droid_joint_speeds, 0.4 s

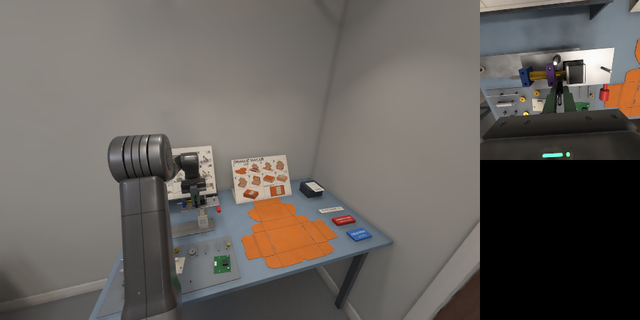R joints 25 39 68 0 73 0, 545 -296 196, 0 0 -100, -41 -91 0, 12. Torso joints 416. Camera -97 -59 707, 71 -58 -40, -63 -78 0

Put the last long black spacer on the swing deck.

[0.00, 0.00, 0.00, 0.00, 0.00, 0.00, 0.66, 0.000]
